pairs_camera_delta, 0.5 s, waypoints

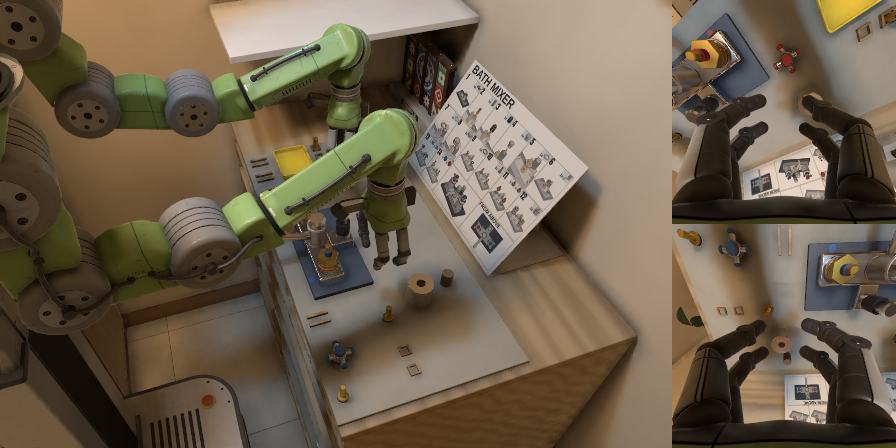R 82 47 948, 2 69 73, -32 -68 66, 38, tips 18 -27 147, 18 27 147, -18 27 147, -18 -27 147. L 21 -159 1176, 1 69 72, 24 -70 67, 39, tips 19 27 147, 18 -28 147, -18 -27 147, -18 27 147. Base. Camera 896, 0 -69 -72

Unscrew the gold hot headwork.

R: position x=-67 y=+15 z=-9 rotation rx=-0.5 ry=-0.7 rz=+0.6 grip=-1 thumb thumb_x=+0 thumb_y=+0 thumb_z=+0 index index_x=+0 index_y=+0 index_z=+0 middle middle_x=+0 middle_y=-1 middle_z=+0 ring ring_x=+0 ring_y=+1 ring_z=+0 | L: position x=-76 y=+66 z=-51 rotation rx=+0.2 ry=+37.5 rz=+40.1 grip=-2 thumb thumb_x=+0 thumb_y=-1 thumb_z=+0 index index_x=+0 index_y=+0 index_z=+0 middle middle_x=+0 middle_y=+1 middle_z=+0 ring ring_x=+0 ring_y=+0 ring_z=+0 | base forward=+0 left=+0 turn_left=+0.0
